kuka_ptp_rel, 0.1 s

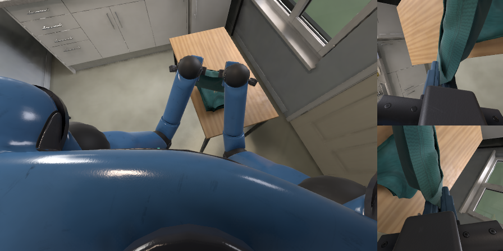R joints -23 17 125 -14 -99 -78, 573 -69 1110, 69 3 -72, 72 4 69, 8. L joints -22 16 124 -12 -98 -78, 575 70 1108, 69 -4 -72, -72 4 -69, 8. Torso joints 720. Base. Camera 85 11 1620, 36 8 -93, 21 -98 0

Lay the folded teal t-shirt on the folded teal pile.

R: GRIP(6.4)
L: GRIP(4.4)
SET_base({forward -2.5, left -12.0, turn_left 0.73})
